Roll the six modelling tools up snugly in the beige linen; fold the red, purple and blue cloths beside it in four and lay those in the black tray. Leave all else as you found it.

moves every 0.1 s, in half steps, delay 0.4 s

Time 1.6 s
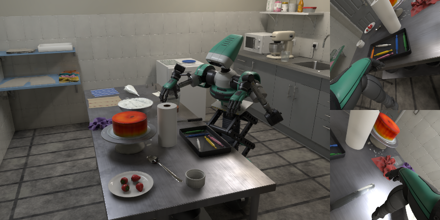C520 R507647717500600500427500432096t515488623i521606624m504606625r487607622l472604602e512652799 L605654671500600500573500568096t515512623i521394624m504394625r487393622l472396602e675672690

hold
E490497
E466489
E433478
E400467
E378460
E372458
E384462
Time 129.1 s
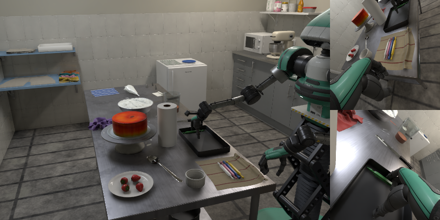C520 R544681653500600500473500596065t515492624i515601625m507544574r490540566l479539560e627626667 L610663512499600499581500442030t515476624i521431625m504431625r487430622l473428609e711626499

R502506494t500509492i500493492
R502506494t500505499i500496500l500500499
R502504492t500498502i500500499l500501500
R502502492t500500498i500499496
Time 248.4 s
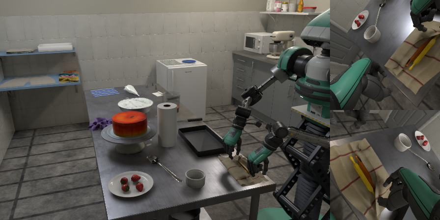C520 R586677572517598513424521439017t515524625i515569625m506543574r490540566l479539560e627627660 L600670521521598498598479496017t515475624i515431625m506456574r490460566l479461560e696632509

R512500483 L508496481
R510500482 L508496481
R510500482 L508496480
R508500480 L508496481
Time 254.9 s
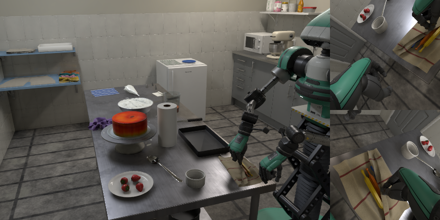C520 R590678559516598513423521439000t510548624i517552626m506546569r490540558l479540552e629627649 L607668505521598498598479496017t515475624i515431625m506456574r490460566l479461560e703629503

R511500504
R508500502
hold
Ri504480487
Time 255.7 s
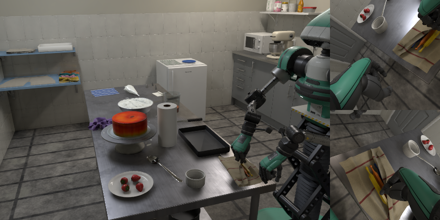C520 R594679561516598513423521439000t508553622i519541621m506548567r490543556l478542551e630629651 L607668505521598498598479496017t515475624i515431625m506456574r490460566l479461560e703629503

R503494499t510525487i503482489m500499499
R503488499t509508496i501496497m500499500r500499502l501499502
R503482497t507489501i497518503m500497504r500498507l500499503
R502480494t505477503i496527504m500496507r500498509l501498507
R496482486t504471504i495524504l500499504
R488488479t504476504i496521504r500500504
R481496473t503487501l500500502
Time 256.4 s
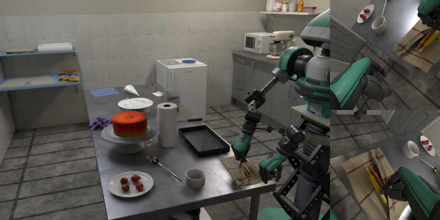C520 R594677560516598513423521439000t510553621i520544622m506547568r490541559l479541553e629628651 L607668505521598498598479496017t515475624i515431625m506456574r490460566l479461560e703629503

R478500470
R477502472
R481504475i500501500
R489508482
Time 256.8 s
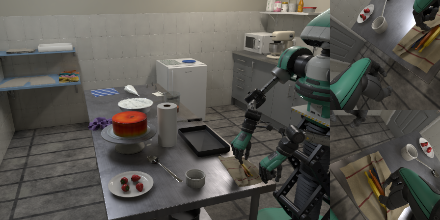C520 R592674556517598513424521439014t514527624i515568625m506544574r490540566l478540557e628626646 L607668505521598498598479496017t515475624i515431625m506456574r490460566l479461560e703629503

R497510491
R501510496
R504512499
R508508500
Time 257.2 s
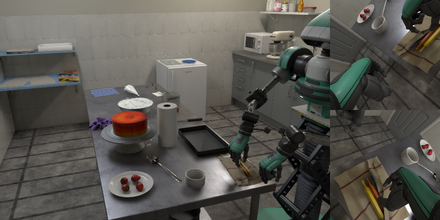C520 R588676551517598513424521439017t515524624i515569625m506544574r490540566l479539559e628624640 L607668505521598498598479496017t515475624i515431625m506456574r490460566l479461560e703629503

R512502502
R516500503
R518500502500502500500
R518500502
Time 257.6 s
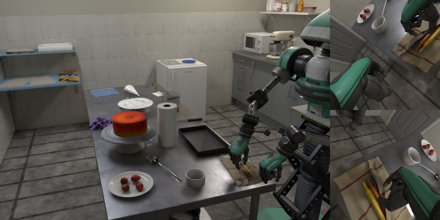C520 R589677550516598513424521439017t515524624i515569625m506544574r490540566l479539559e629624639 L607668505521598498598479496017t515475624i515431625m506456574r490460566l479461560e703629503

R518498503
R518500503
R518500503
R514500502
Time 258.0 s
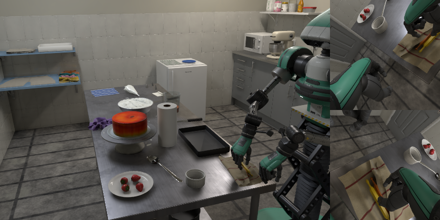C520 R592677551516598513423521440017t515524624i515569625m506544574r490540566l479539559e630626641 L607668505521598498598479496017t515475624i515431625m506456574r490460566l479461560e703629503

R510500501
hold
hold
hold
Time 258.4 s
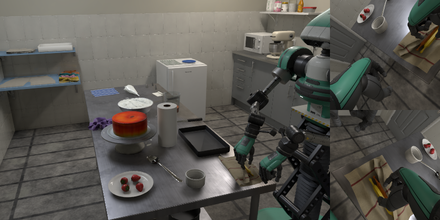C520 R596677551516598513423521440017t515524624i515569625m506544574r490540566l479539559e631627642 L607668505521598498598479496017t515475624i515431625m506456574r490460566l479461560e703629503

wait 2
R503490503497502503500
R506480506494506506500
R510474509493512510500
R513472510492516512500e501506523
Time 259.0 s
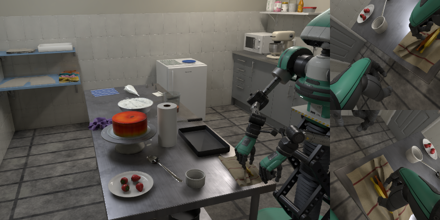C520 R596677552516598513423521440017t515524624i515569625m506544574r490540566l479539559e631627642 L607668505521598498598479496017t515475624i515431625m506456574r490460566l479461560e703629503

R515478511491518514500
R515482511493520517500
R515488513493520517500
R515490511493518517500
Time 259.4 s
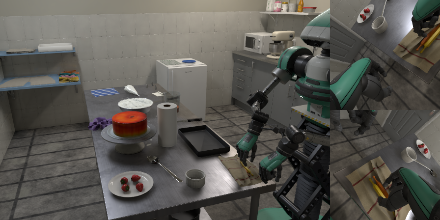C520 R598673553510599507417513445017t515524624i515569625m506544574r490540566l479539559e631629647 L607668505521598498598479496017t515475624i515431625m506456574r490460566l479461560e703629503

R513490510493518517500
R515492511493518517500
R512494510494516513500
R508496507495512509500
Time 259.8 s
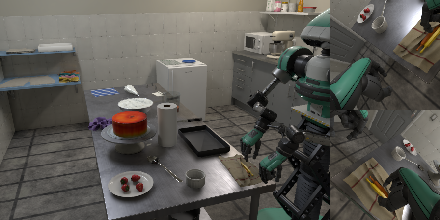C520 R601670555499600500410499457017t515524624i515569625m506544574r490540566l479539559e633632651 L607668505521598498598479496017t515475624i515431625m506456574r490460566l479461560e703629503

R505496504
hold
hold
hold
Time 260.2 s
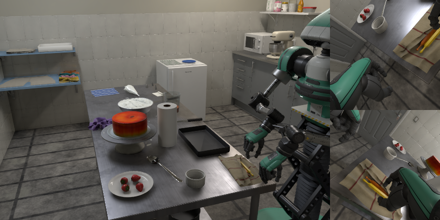C520 R603668557489599496406488468017t515524624i515569625m506544574r490540566l479539559e636634652 L607668505521598498598479496017t515475624i515431625m506456574r490460566l479461560e703629503

Rt500499500i500502500
Rt500491502i500511502m500500511r500499505l500499501
Rt500479502i501520502m499510532r499501525l501497515
Rt500471499i503530499m498539546r496527550l499509539
Rt500473497i505524497m498559537r497558548l495542546
Ri505515497m499551517r499558528l492565526
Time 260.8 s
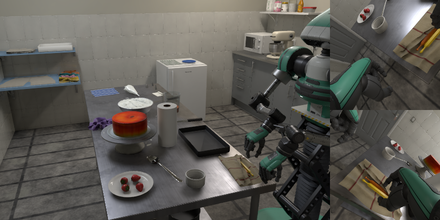C520 R603668557489599496406488468018t515524624i515570625m506544575r490540567l479539559e636634652 L607668505521598498598479496017t515475624i515431625m506456574r490460566l479461560e703629503

Rm500523502r500541505l494550506
Rm500509499r501517498l499524495
Ri500501500r500508498l500507497
Rl500505497
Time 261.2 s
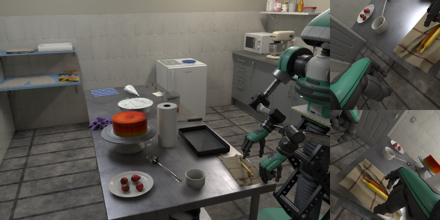C520 R603668557489599496406488468089t515492624i519602625m504590625r487579622l475562607e636634652 L607668505521598498598479496017t515475624i515431625m506456574r490460566l479461560e703629503

R500502500t500504501i500491501m500494500r500496500l500496502
R499504502i500495501m500494500l500496502
R501508503t500507501i500495500m500494500r500495500l500495502
R501512503t500507500i500495500m500494500r500495500l500496502
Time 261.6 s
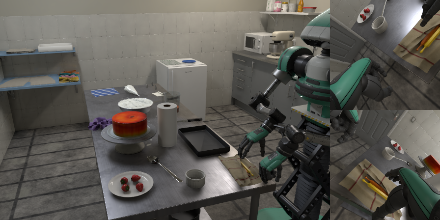C520 R603668557489599496406488468096t515488623i521606624m504606625r488606622l472600605e636634652 L607668505521598498598479496017t515475624i515431625m506456574r490460566l479461560e703629503

R501514503m500494500r500495500l500495502
R501514503t500505500i500494500m500494500r500495500l500495502
R502514501t500506500i500495500m500494500r500495500
R502514501t500506500i500495500m500495500r500495500l500495500
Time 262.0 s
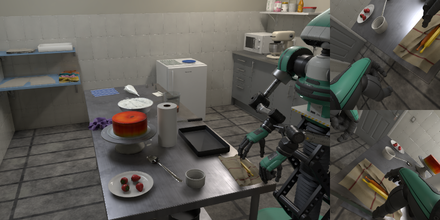C520 R603670557489599496406488468087t515496624i521597625m504598625r488600622l473593608e637635653 L607668505521598498598479496017t515475624i515431625m506456574r490460566l479461560e703629503

R502514501t500506500i500494500m500495500r500495500l500497500
R502516501t500506500i500495500m500495500r500495500l500497499
R502516501t500506500i500495500m500495500r500495500l500496500
R502516501t500505500i500495500m500495500r500495500l500495500
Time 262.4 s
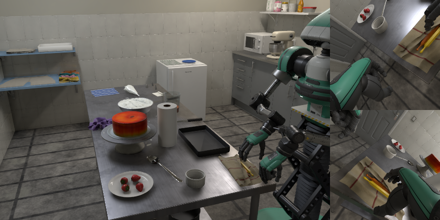C520 R603673558489599496406488468074t515502624i521591625m504591625r488594622l473588609e638636653 L607668505521598498598479496017t515475624i515431625m506456574r490460566l479461560e703629503

R500516500t500505500i500495500m500495500r500495500l500495500
R500518500t500505500i500495500m500495500r500495500l500495500e497500501
R500514500t500504500i500495500m500495500r500495500l500495500
R499510502t500504500i500495500m500495500r500495500l500495500
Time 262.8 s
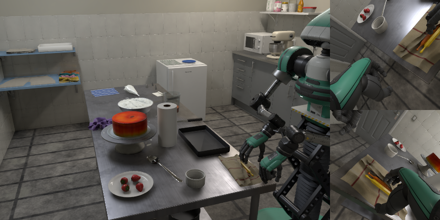C520 R604676558489599496406488468061t515509624i521584625m504585625r488588622l473583609e638636654 L607668505521598498598479496017t515475624i515431625m506456574r490460566l479461560e703629503

R501506503t500504500i500495500m500495500r500495500l500495500
Rt500504500i500495500m500495500r500495500l500495500
Rt500504500i500495500m500495500r500495500l500495500
Rt500504500i500495500m500496500r500495500l500495500
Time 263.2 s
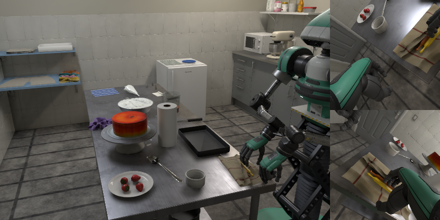C520 R603679558489599496406488468048t515515624i521577625m504578625r488581622l473575609e638636654 L607668505521598498598479496017t515475624i515431625m506456574r490460566l479461560e703629503

Rt500504500i500495500m500496500r500495500l500495500
Rt500504500i500495500m500496500r500495500l500495500
Rt500504500i500495500m500496500r500495500l500495500
Rt500504500i500495500m500496500r500495500l500495500
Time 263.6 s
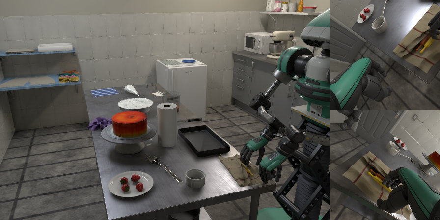C520 R604680558489599496406488468037t515519624i521571625m504572625r488575622l472569609e639637654 L607668505521598498598479496017t515475624i515431625m506456574r490460566l479461560e703629503

Rt500504500i500495500m500496500r500495500l500495500
Rt500504500i500495500m500496500r500495500l500495500
Rt500504500i500495500m500496500r500495500l500495500
Rt500505500i500495500m500496500r500495500l500495500
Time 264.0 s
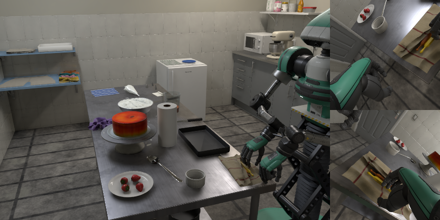C520 R604680558489599496406488468028t515523624i521566625m504568625r488569622l472564609e639637654 L607668505521598498598479496017t515475624i515431625m506456574r490460566l479461560e703629503

Rt500505500i500495500m500496500r500495500l500495500
Rt500505500i500495500m500495500r500495500
Rt500505500i500494500m500495500r500495500
Rt500505500i500495500m500495500r500495500
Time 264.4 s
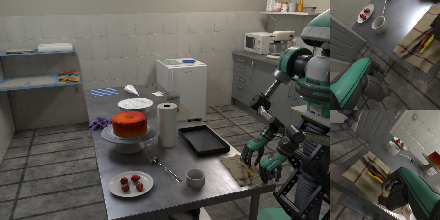C520 R604680558489599496406488468016t515529624i521559626m504562625r488562622l472556609e639637654 L607668505521598498598479496017t515475624i515431625m506456574r490460566l479461560e703629503

Rt500505500m500495500r500495500
R500500500t500505500m500495500r500495500
Rt500505500m500496500
R500502500t500505500m500497500
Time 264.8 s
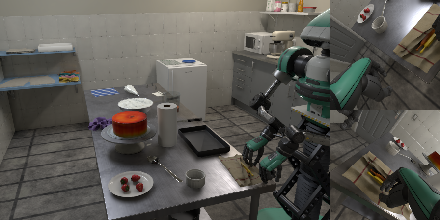C520 R604680558489599496406488468004t515535624i521552626m504556625r488556622l472553609e639637654 L607668505521598498598479496017t515475624i515431625m506456574r490460566l479461560e703629503

R502504501t500506498i500496498m500499499
R502506501t502517493i499490496m500496498
R502506501t503527487i498484493m501493497
R500506500501500503500t505531483i498482491m501491496
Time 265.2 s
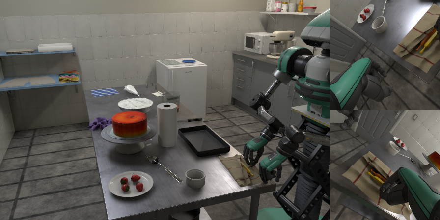C520 R604680558489599496406488468000t515539625i521551626m504551625r488551622l472553609e639637654 L607668505521598498598479496017t515475624i515431625m506456574r490460566l479461560e703629503

R500504500i496479491r500496500l501496500
R501502498500500500500t504526486
hold
Rt505526486
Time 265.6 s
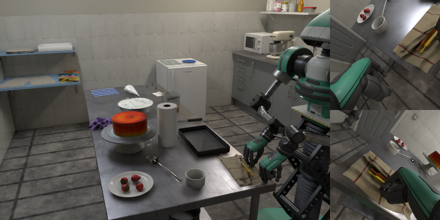C520 R604682558488599496406488468000t515547622i523550625m505549625r488551622l472553609e639637654 L607668505521598498598479496017t515475624i515431625m506456574r490460566l479461560e703629503

hold
hold
hold
hold
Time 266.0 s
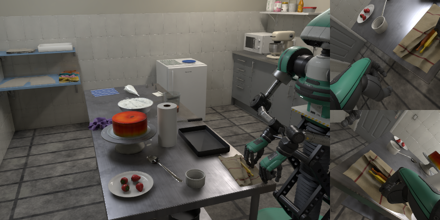C520 R604682558488599496406488468000t513547622i522548625m505550625r488547622l473549609e639637654 L607668505521598498598479496017t515475624i515431625m506456574r490460566l479461560e703629503

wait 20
R500502500t505523488i497484492m500493496r500501500l499501500
R502506501t503510495i498494497m500499498r499505500l499505500
R502510501t502494501i500505500m500507501r500506499l499511501
R499510502t502488502i500508500m500508500r500510500l500509500
R499508502i500510501m500507501r500508500
R499508502t501491502i500505500l501503499
R502508501t500492502i499501499
R502506501t500491503i499499499r500501500l500502500
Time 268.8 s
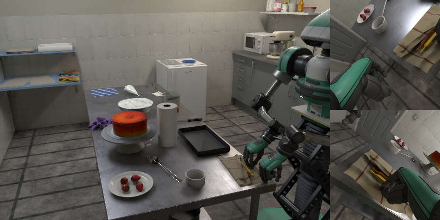C520 R604683558488599496406488468000t514543622i522554625m504555625r488554621l472558610e640637654 L607668505521598498598479496017t515475624i515431625m506456574r490460566l479461560e703629503

Rt501490503
Rt501489503
Rt501488503
Rt501488503
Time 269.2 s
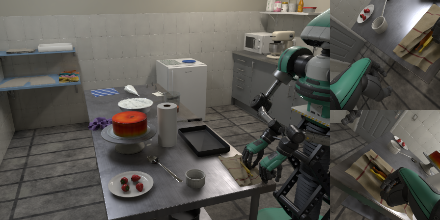C520 R604683558488599496406487468003t515540623i521558625m504558626r487559621l472561609e640637654 L607668505521598498598479496017t515475624i515431625m506456574r490460566l479461560e703629503

Rt501487503
hold
Rt501487503
R499508502t501481502i500506500m500506500r500506500l500505500
R494506498t501474501i500511501m500511500r500509500l500509500
R489506496t500471500i500512501m500512500r500510500l500510500
R487506496t500475499i500508500m500509500r500508500l500508500
R490508499m500507500
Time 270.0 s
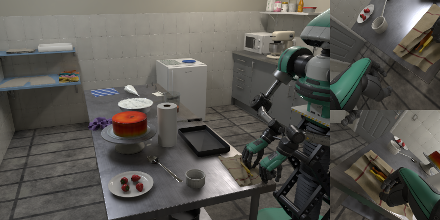C520 R603683558488599496406487468010t516534624i521560625m504560626r487560621l472563609e639637654 L607668505521598498598479496017t515475624i515431625m506456574r490460566l479461560e703629503

Rt500489499
Rt500494500
Rt499498500
Rt499500501m499501500
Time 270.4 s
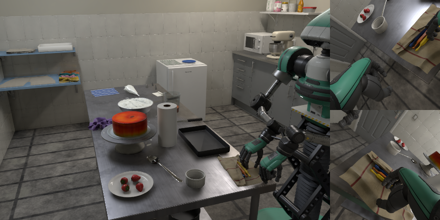C520 R601682557488599496406488468043t516513624i521571626m504571625r487571621l472573609e639636652 L607668505521598498598479496017t515475624i515431625m506456574r490460566l479461560e703629503

R501508503t499502501
Rt499504501
Rt499505500m500499500
Rt499507500
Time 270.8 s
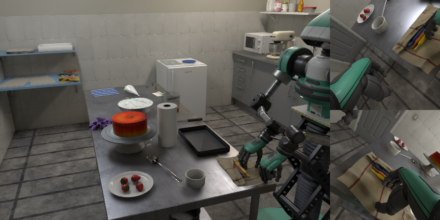C520 R601682556488599496406488468047t516511624i521572625m504574625r487572621l472574609e639636652 L607668505521598498598479496017t515475624i515431625m506456574r490460566l479461560e703629503

Rt499507500m501498500
Rt500507500
Rt500506500
Rt500505500
